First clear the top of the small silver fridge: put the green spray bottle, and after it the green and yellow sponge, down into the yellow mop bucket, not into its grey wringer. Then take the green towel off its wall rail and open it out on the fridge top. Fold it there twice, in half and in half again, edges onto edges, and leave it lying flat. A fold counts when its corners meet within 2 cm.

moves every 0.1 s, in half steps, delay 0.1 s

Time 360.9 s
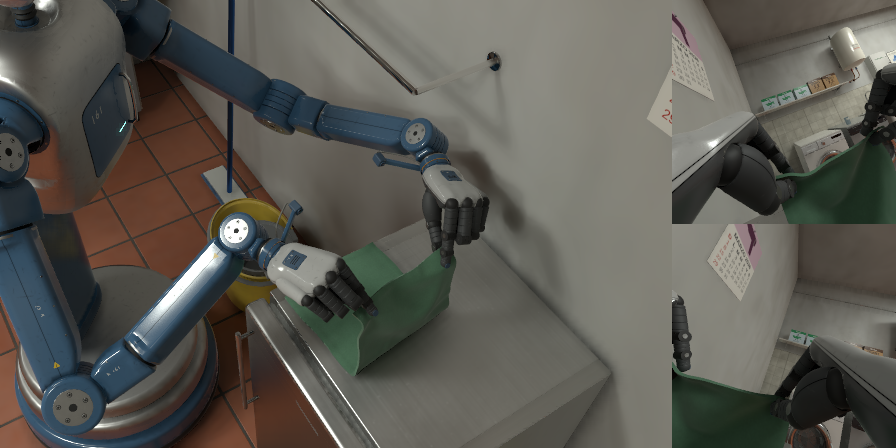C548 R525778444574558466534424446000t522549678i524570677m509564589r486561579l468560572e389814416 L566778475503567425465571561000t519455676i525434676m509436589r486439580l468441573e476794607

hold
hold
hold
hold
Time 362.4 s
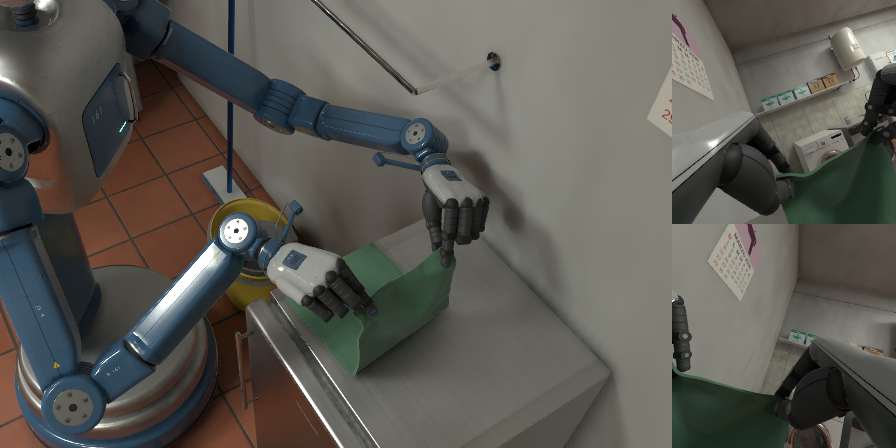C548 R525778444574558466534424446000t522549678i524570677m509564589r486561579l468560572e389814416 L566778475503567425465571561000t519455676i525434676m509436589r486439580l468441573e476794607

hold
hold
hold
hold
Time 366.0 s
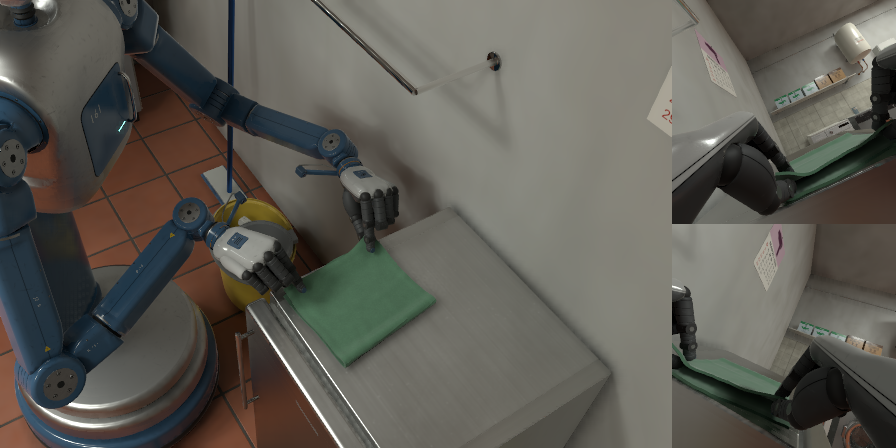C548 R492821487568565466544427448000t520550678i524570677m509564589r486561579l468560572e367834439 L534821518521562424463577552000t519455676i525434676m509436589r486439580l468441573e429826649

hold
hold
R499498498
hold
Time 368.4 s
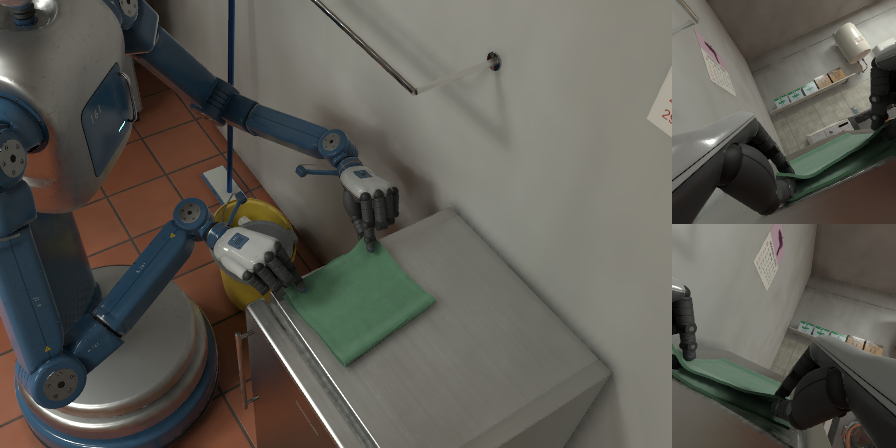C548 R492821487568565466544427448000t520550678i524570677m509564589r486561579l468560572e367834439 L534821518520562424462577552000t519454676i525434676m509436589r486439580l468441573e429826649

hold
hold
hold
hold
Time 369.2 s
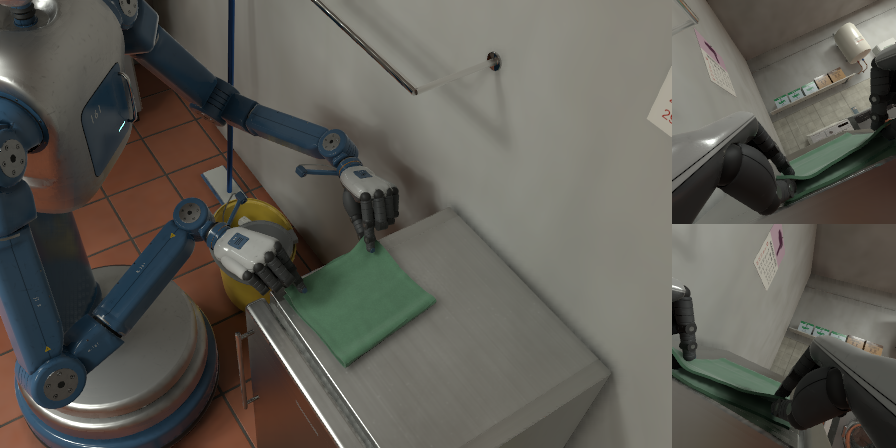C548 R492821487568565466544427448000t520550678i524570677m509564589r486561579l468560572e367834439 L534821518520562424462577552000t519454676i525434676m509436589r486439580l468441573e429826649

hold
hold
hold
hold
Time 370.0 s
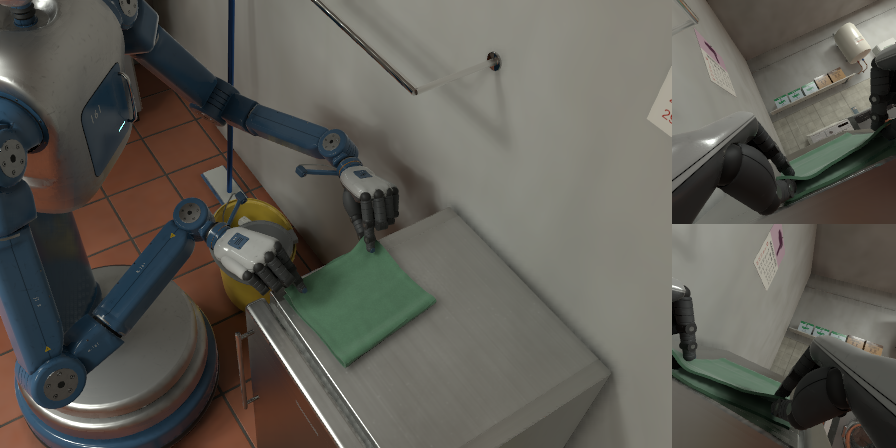C548 R492821487568565466544427448000t520550678i524570677m509564589r486561579l468560572e367834439 L534821518520562424462577552000t519454676i525434676m509436589r486439580l468441573e429826649

hold
hold
hold
hold
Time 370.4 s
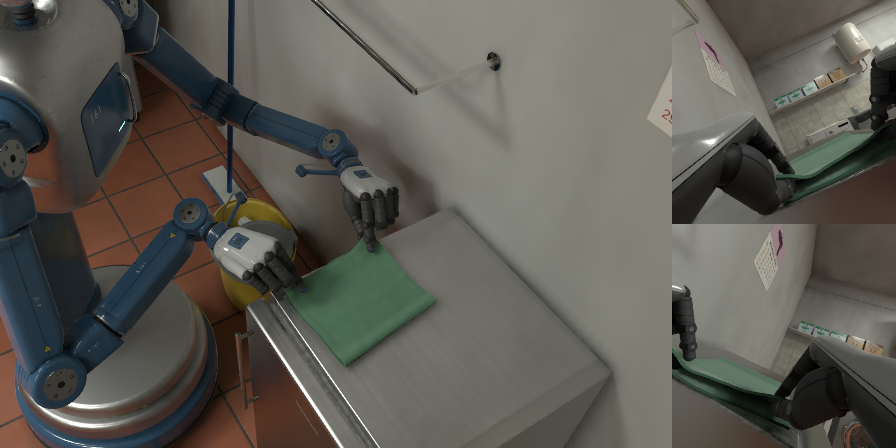C548 R492821487568565466544427448000t520550678i524570677m509564589r486561579l468560572e367834439 L534821518520562424462577552000t519455676i525434676m509436589r486439580l468441573e429826649

hold
hold
hold
hold
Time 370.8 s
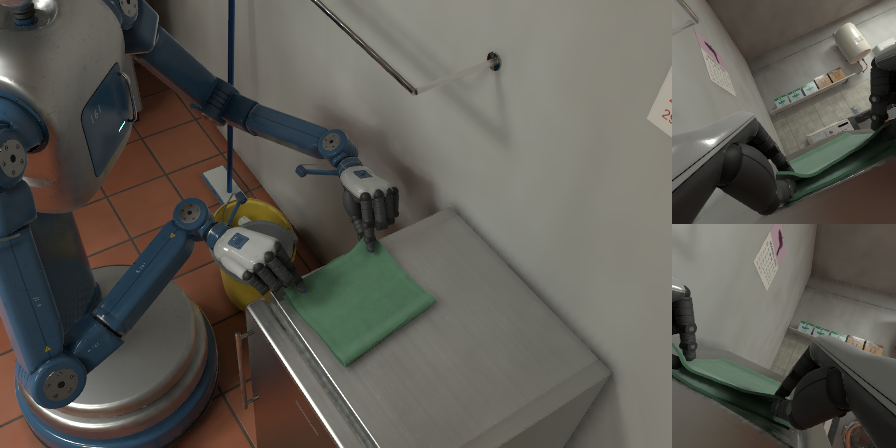C548 R492821487568565466544427448000t520550678i524570677m509564589r486561579l468560572e367834439 L534821518520562424462577552000t519454676i525434676m509436589r486439580l468441573e429826649

hold
hold
hold
hold
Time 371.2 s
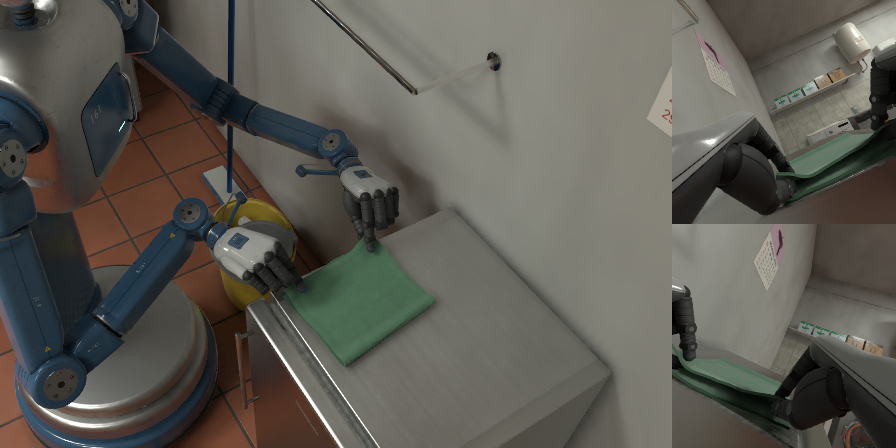C548 R492821487568565466544427448000t520550678i524570677m509564589r486561579l468560572e367834439 L534821518520562424462577552000t519454676i525434676m509436589r486439580l468441573e429826649

hold
hold
hold
hold
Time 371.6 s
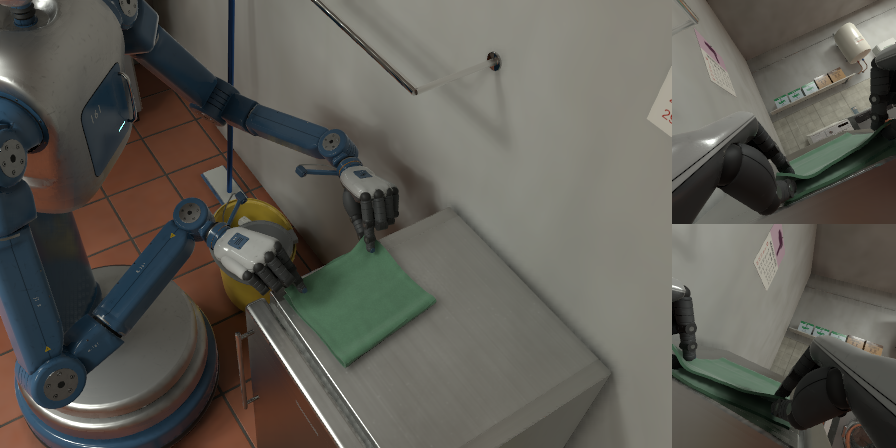C548 R492821487568565466544427448000t520550678i524570677m509564589r486561579l468560572e367834439 L534821518520562424462577552000t519454676i525434676m509436589r486439580l468441573e429826649

hold
hold
hold
hold
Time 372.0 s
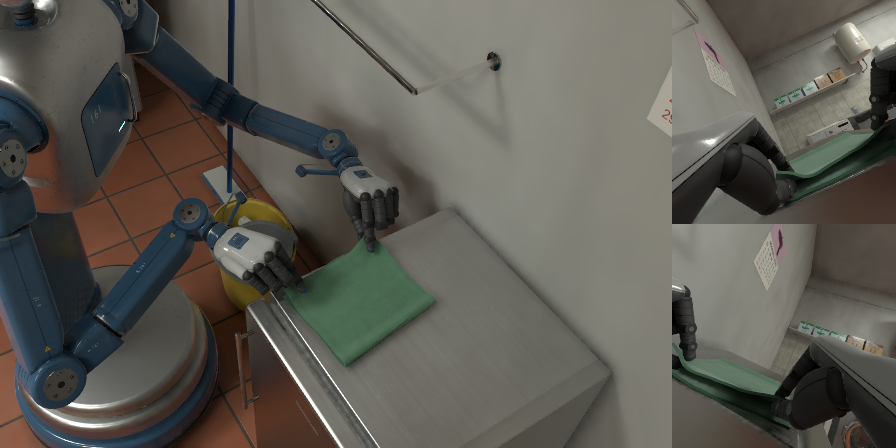C548 R492821487568565466544427448000t520550678i524570677m509564589r486561579l468560572e367834439 L534821518520562424462577552000t519454676i525434676m509436589r486439580l468441573e429826649

hold
hold
hold
hold
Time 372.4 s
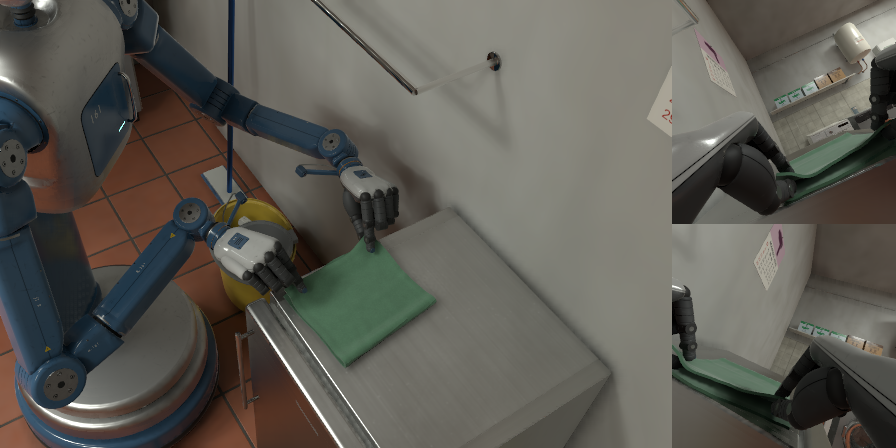C548 R492821487568565466544427448000t520550678i524570677m509564589r486561579l468560572e367834439 L534821518520562424462577552000t519454676i525434676m509436589r486439580l468441573e429826649

hold
hold
hold
hold
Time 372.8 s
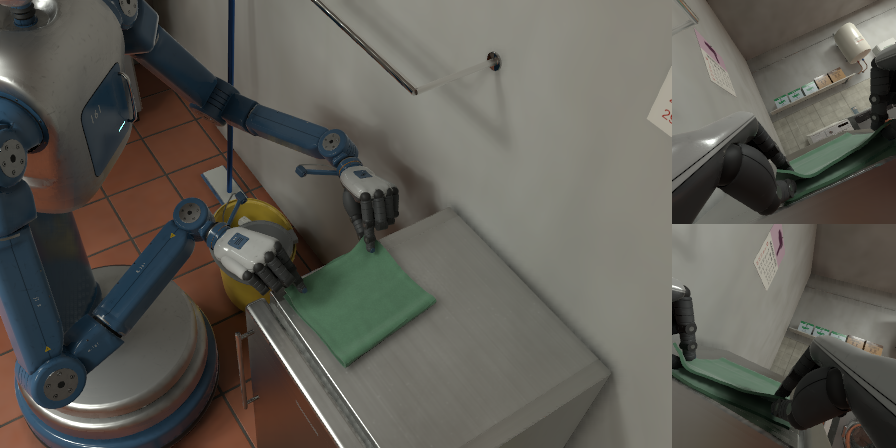C548 R492821487568565466544427448000t520550678i524570677m509564589r486561579l468560572e367834439 L534821518520562424462577552000t519454676i525434676m509436589r486439580l468441573e429826649

hold
hold
hold
hold
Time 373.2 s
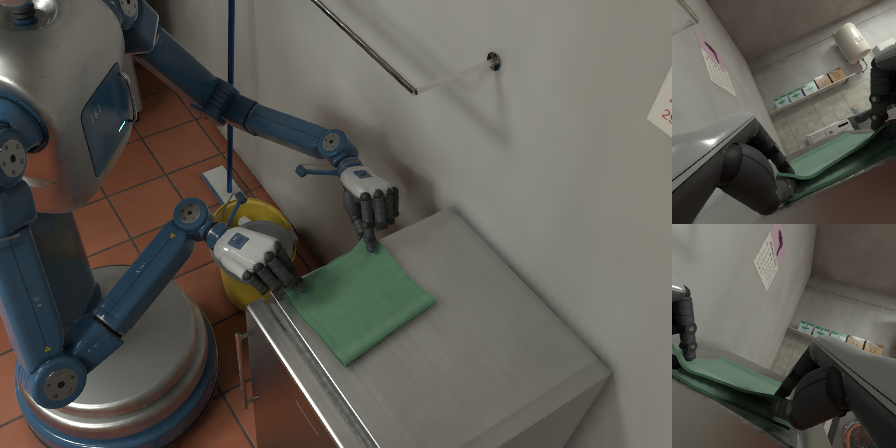C548 R492821487568565466544427448000t520550678i524570677m509564589r486561579l468560572e367834439 L534821518520562424462577552000t519454676i525434676m509436589r486439580l468441573e429826649

hold
hold
hold
hold
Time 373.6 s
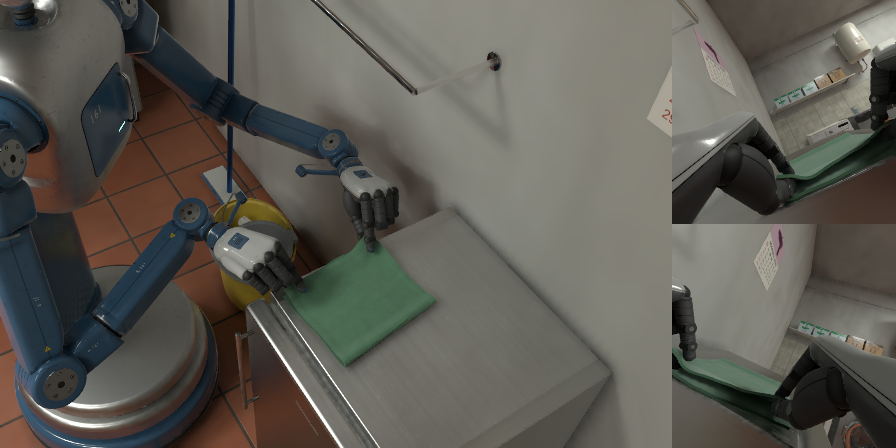C548 R492821487568565466544427448000t520550678i524570677m509564589r486561579l468560572e367834439 L534821518520562424462577552000t519454676i525434676m509436589r486439580l468441573e429826649

hold
hold
hold
hold
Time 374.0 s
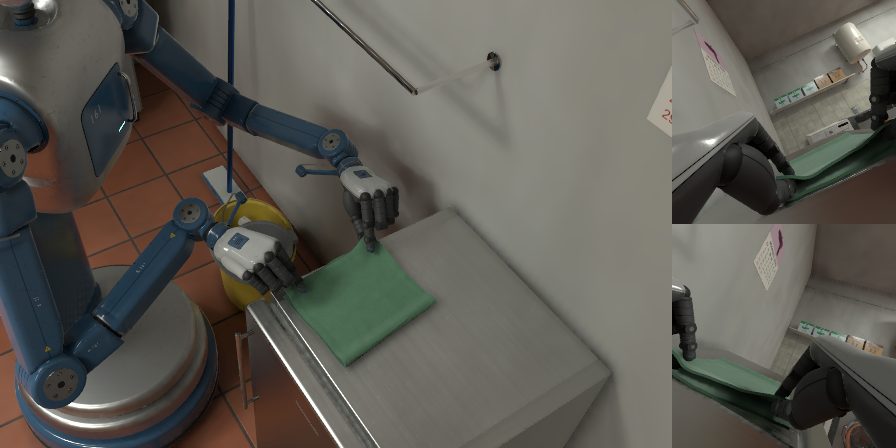C548 R492821487568565466544427448000t520550678i524570677m509564589r486561579l468560572e367834439 L534821518520562424462577552000t519454676i525434676m509436589r486439580l468441573e429826649

hold
hold
hold
hold
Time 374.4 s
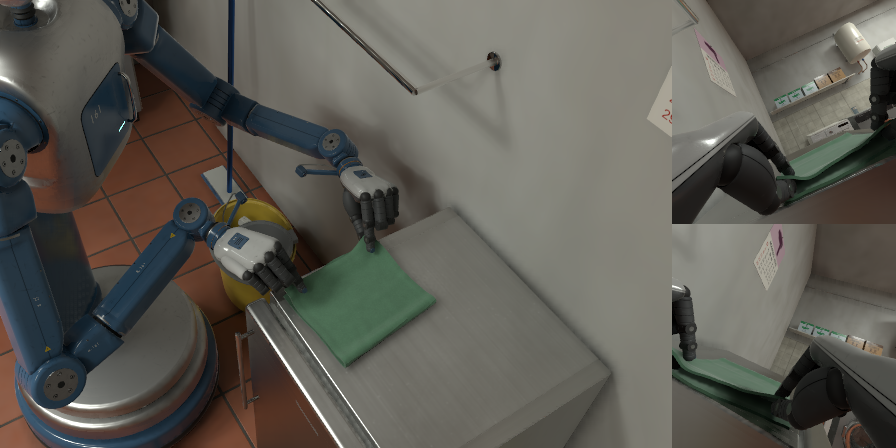C548 R492821487568565466544427448000t520550678i524570677m509564589r486561579l468560572e367834439 L534821518520562424462577552000t519454676i525434676m509436589r486439580l468441573e429826649

hold
hold
hold
hold
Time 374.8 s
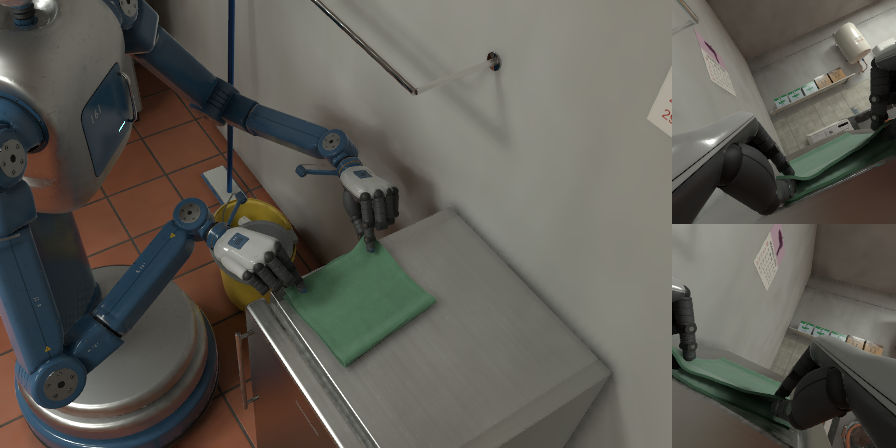C548 R492821487568565466544427448000t520550678i524570677m509564589r486561579l468560572e367834439 L534821518520562424462577552000t519454676i525434676m509436589r486439580l468441573e429826649

R499494498t502516495i502490496m500500501r500500501l501499501 L499494498t505478494i503519491m500500501r500500501l501500501
R499492498t502506497i500502500m500499507r500500504l500500504 L499488498t504488497i500502498m500501507r500500504l501500503
R497492500t501496499i498516501m500498512r500497511l501497509 L499488498t503500500i498488500m500502512r500503507l502504507
R497492500t501493499i497519502m499501511r500497508l501497507 L497490500t503505501i497479503m500499511r500504511l501503510
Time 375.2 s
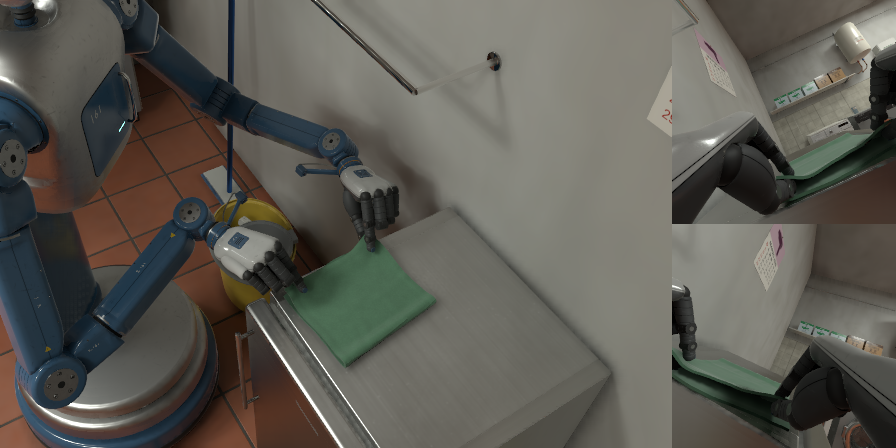C548 R493820487568565466544427448000t520549678i524570677m509563591r486561581l469559573e367834439 L534820518520562424462576552000t518454676i525432677m509437591r486439581l469441574e430826650

R497492500t501491500i497522501m499500509r500499505l501498504 L497490500t503507502i497479502m500500504
R497492500t500495500i499510499m500500503r500500503l500500502 L497490500i498485501m500500503r500501506l500500505
R498494501m500499502l500500502 L497492500t500501500i499495499r500500503
R498492501i500500499m500499501r500500503l500500502 L497492500m500500503
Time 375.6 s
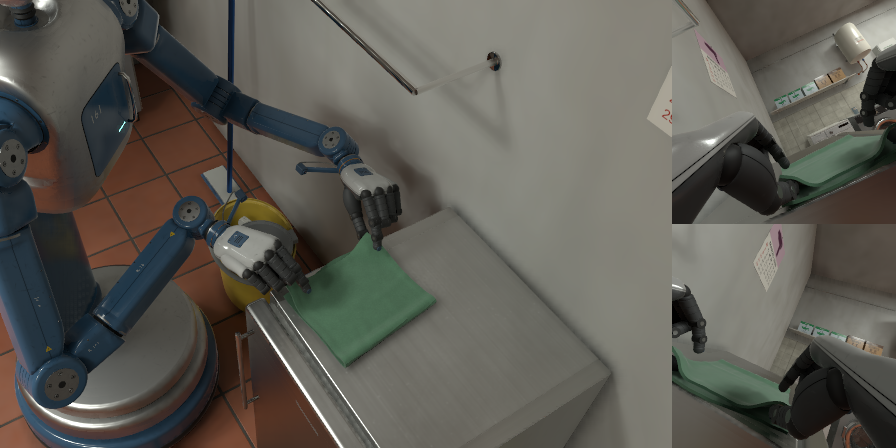C548 R492819487568565466544427448014t522541677i522592679m509563604r486559589l469557581e367834439 L534818518520562424462576552014t522459677i522410678m509437602r486443592l469444584e430825650

R497492500r500499502l501500502 L499492498m500501502
R496492501r500499502e506496495 L498492501
R489494508r500499502l501499502e504498499 L492494513
R478496518 L486494525
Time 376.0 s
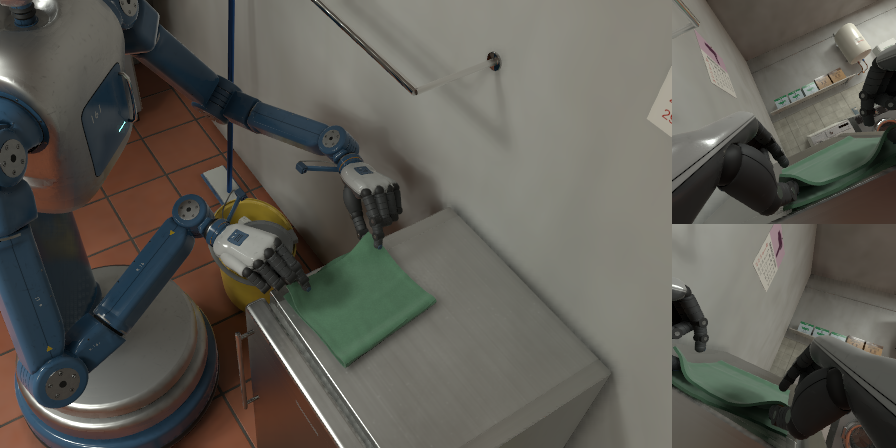C548 R492818487568565466544427448014t521541677i522591678m509562605r486558593l469556583e368834439 L534817518520562424462576552013t521458676i521409678m509438605r486443594l469444585e431825650

R468496528 L480494537
R465490533t500498500i499502500 L479488542t500503500i500497500
R468472531t500494500i499506500 L479472540t500506500i500494500
R473454524t500491500i500509500e516508523 L483454532t500509500i500491500
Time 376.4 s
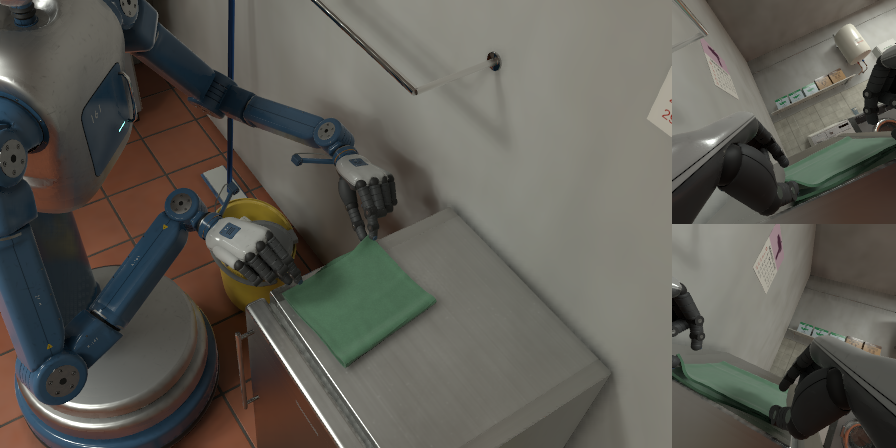C548 R487817492568565466544427448014t521541677i522591678m509562606r486557594l470555585e366835442 L531816525521562424462577552014t521459676i522409678m509438605r486443594l469444585e427824656

R483446515t500490500i500511500e524504517 L490446520t500510500i500489500
R490452507t500491500i500510500e525502514 L494452509t500509500i500490500
R495470504 L497470502t500506500
L497486500
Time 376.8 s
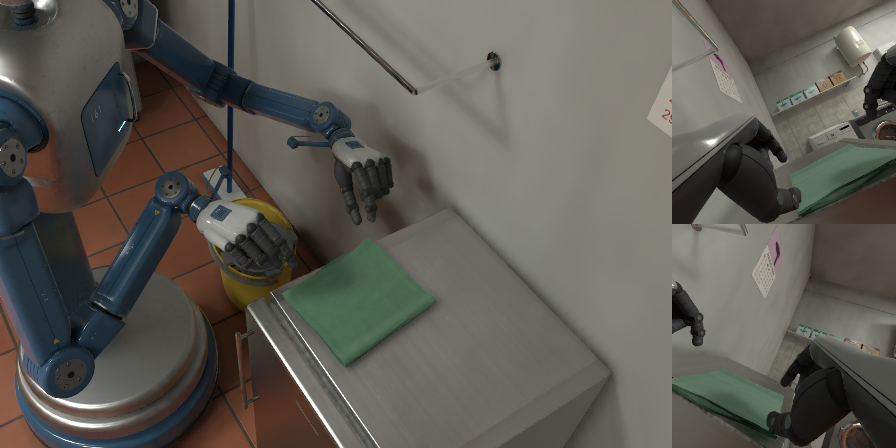C548 R483808496568565466544427448031t521530677i522603678m509562605r486557594l470555585e369837446 L529807530521562424462577552031t521470676i522396678m509438605r486443594l469444585e428821663

hold
hold
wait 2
R496498498
L496498495
